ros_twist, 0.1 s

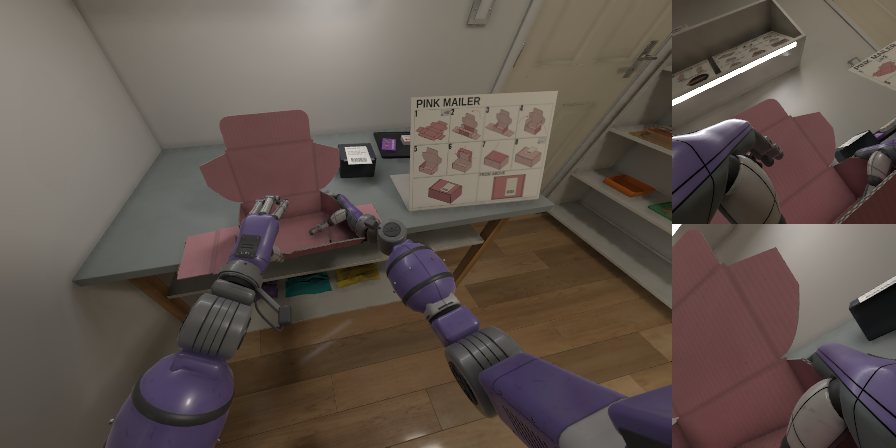R 647 -47 806, 23 93 -28, 96 -16 25, 96, tips 17 -12 123, 21 108 123, 4 107 125, -13 107 122. L 527 34 881, 73 -24 -64, -61 20 -77, 96, tips 16 16 122, 21 -106 124, 4 -106 125, -12 -107 122. Base. Head -11 46. Camera 186 -16 1230, 68 -14 -72, -20 -98 0

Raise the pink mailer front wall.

right_twist: {linear: {x: 0.000, y: 0.000, z: 0.000}, angular: {x: 0.00, y: 0.00, z: 0.00}}
right_gripper: {position: 0.096}
right_thumb: {thumb_x: -0.011, thumb_y: 0.009, thumb_z: 0.000}
right_index: {index_x: 0.000, index_y: 0.000, index_z: 0.000}
right_middle: {middle_x: 0.000, middle_y: 0.000, middle_z: 0.000}
right_ring: {ring_x: 0.000, ring_y: 0.000, ring_z: 0.000}
left_twist: {linear: {x: 0.071, y: 0.003, z: 0.019}, angular: {x: 0.00, y: 0.00, z: 0.00}}
left_gripper: {position: 0.092}
left_thumb: {thumb_x: -0.004, thumb_y: -0.014, thumb_z: 0.001}
left_index: {index_x: 0.000, index_y: 0.000, index_z: 0.000}
left_middle: {middle_x: 0.000, middle_y: 0.000, middle_z: 0.000}
left_ring: {ring_x: 0.000, ring_y: 0.000, ring_z: 0.000}
cmd_vel: {linear: {x: 0.000, y: 0.000}, angular: {z: 0.00}}
head: {pan: 0.00, tilt: 0.00}
